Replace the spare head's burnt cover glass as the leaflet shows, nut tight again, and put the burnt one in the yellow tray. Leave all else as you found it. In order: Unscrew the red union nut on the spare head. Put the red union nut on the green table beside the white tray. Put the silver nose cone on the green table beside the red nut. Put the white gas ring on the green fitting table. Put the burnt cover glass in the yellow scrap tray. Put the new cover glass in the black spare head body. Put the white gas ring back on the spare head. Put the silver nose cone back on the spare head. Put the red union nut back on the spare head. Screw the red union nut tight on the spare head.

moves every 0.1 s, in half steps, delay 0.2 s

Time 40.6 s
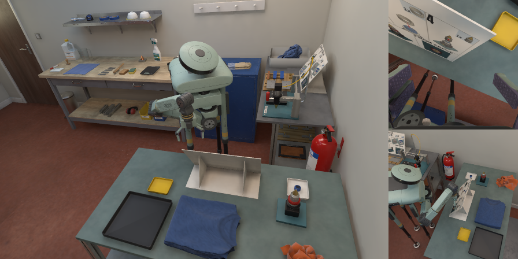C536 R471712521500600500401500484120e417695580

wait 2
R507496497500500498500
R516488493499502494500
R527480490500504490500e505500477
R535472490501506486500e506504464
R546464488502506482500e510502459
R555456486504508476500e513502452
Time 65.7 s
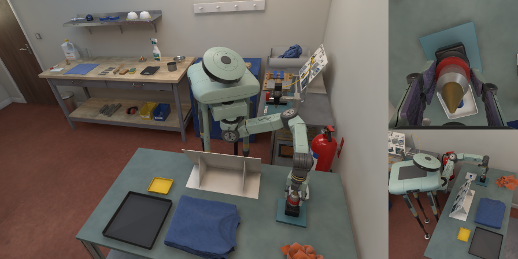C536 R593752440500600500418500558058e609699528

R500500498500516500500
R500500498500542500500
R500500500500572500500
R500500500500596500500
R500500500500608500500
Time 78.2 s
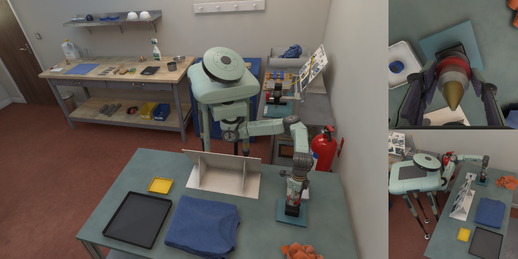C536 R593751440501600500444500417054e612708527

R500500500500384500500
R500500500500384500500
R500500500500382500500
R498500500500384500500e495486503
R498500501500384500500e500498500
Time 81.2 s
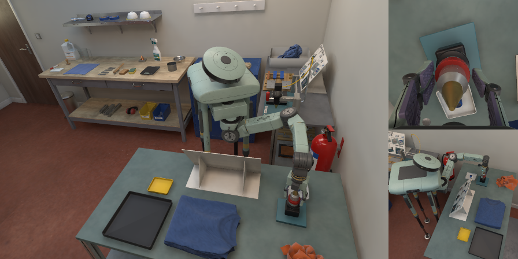C536 R592751440500600499417500556062e609697529

R500500500500554500500
R500500500500582500500
R500500500500602500500
R500500500500608500500e510532494
R500502500500608500500
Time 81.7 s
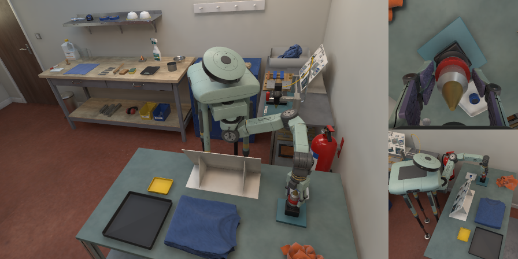C536 R592751440499600500450500587062e610700528

R500502500500610500500
R500500500500612500500
R502500500500614500500
R500500500500612500500
R500500500500610500500
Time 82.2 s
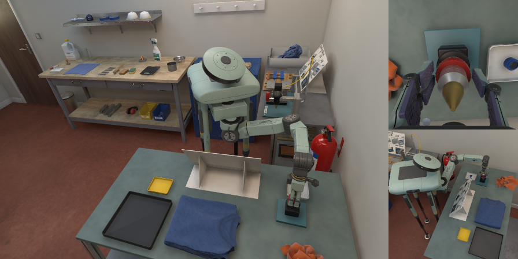C536 R592751440499600500546500589062e612707527

R500500500500610500500e499496498
R500500500500612500500
R500500500500612500500
R498500500500612500500e500500500
R500500498500610500500e497488503
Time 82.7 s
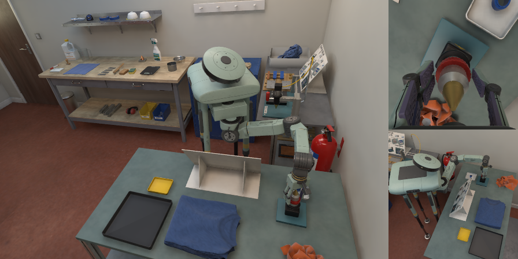C536 R592751440500600501600500508062e612709526

R502498500498610500500
R500498500500612500500
R500500500500612500500e500496502
R500502500500612500500
R500500502500610500500e501502502
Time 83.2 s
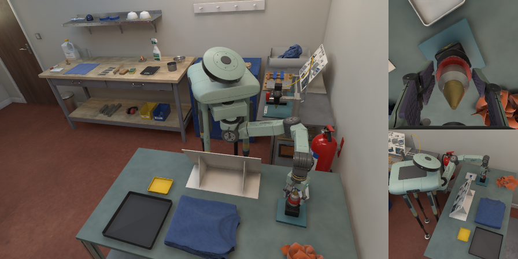C536 R592751440500600501560500420062e612710526

R498500500500610500500
R500500500500598500500e497488503
R500502500500582500500
R502498500500560500500
R500500500500540500500
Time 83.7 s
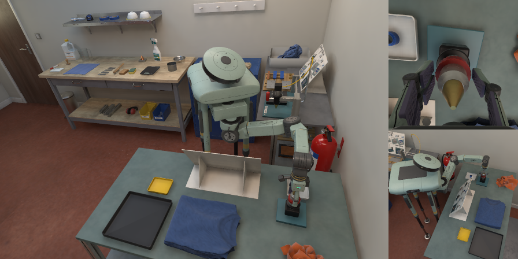C536 R593751440501600500470500404063e612710526

R500500500500522500500
hold
hold
R500500500500498500479
hold
R500500500500500500500
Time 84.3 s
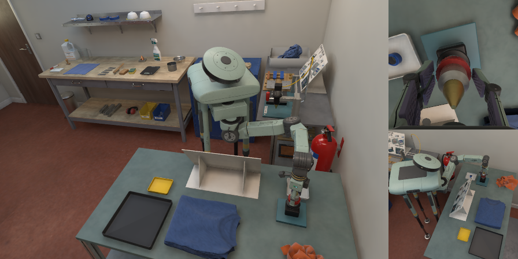C536 R593751440501600500447500415062e612710526

hold
hold
hold
R500500500500496500500
R500500500500474500500
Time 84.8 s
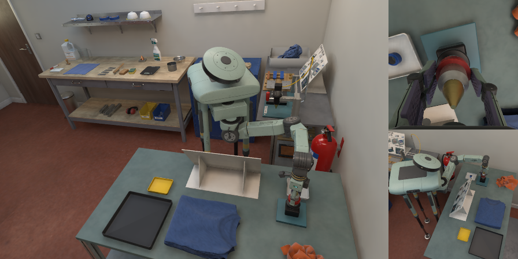C536 R593751440501600500447500415054e612710526

R500502500500446500500
R500502500500420500500
R500502500500402500500
R500502500500392500500
R500502500500390500500e492470506
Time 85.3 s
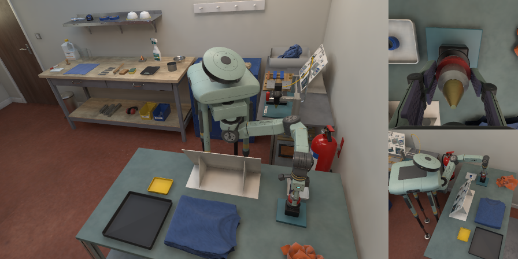C536 R593751440501600500479500402054e612708526

R500502500500392500500
R500500502500390500500
R500500502500392500500
R500500502500390500500e500496502
R500500502500392500500
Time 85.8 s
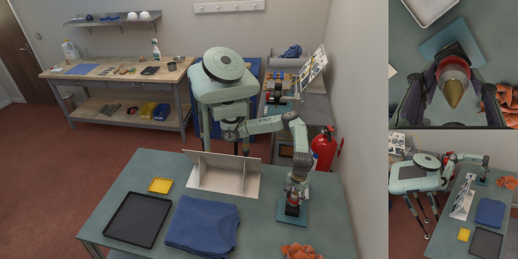C536 R592751440501600500569500428054e610701528

R500500502500390500500
R500500502500390500500e502504500
R500500502500392500500
R498500501500392500500e500500502
R498500501500390500500e502506500
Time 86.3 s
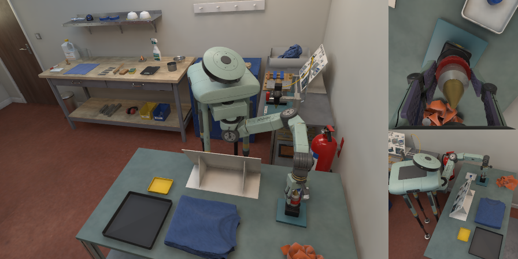C536 R592751440500600501598500519054e609699528

R498500501500390500500
R498500501500390502500e501502502
R498500501500392500500e502504500
R498500501500392500500
R498498501500392500500e502504500
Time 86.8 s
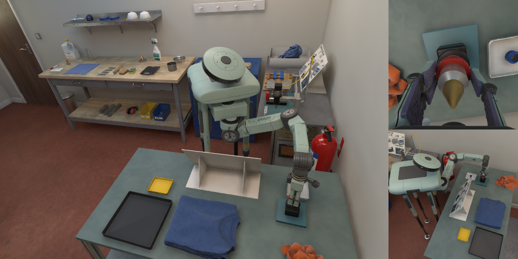C536 R592751440500600500537500593054e609699528

R498498501500394502500
R498498500500406502500e498494501
R498496500500420500500
R498496500500452500500
hold
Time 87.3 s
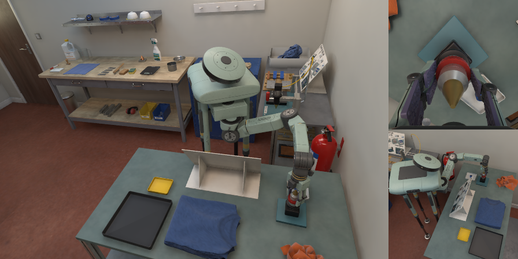C536 R593750440499600500447500585054e609699529

hold
R500500500500500500500
hold
R500498500
R500486500
R500474500
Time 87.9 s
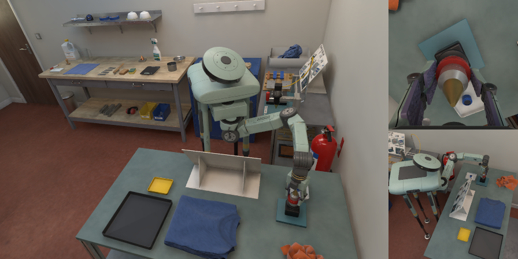C536 R593750440500600500430500572054e608697529

R500460500
R502450500
R502444500
R503442503
R514442503
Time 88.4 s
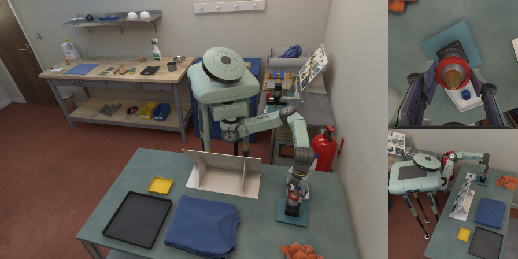C536 R593742440500600499430500572054e607694529

R533444508
R566466518
R593500524
R599536523
R590564521e531542524
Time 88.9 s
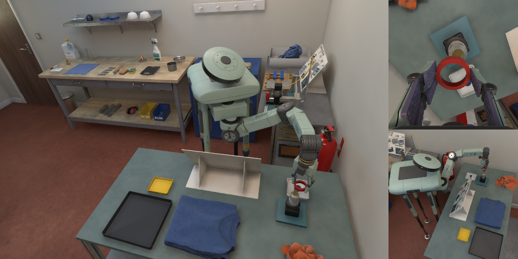C536 R600729442500600499431500572054e605689530

R574584519
R564592517
R560598514
R558598514
R556596515
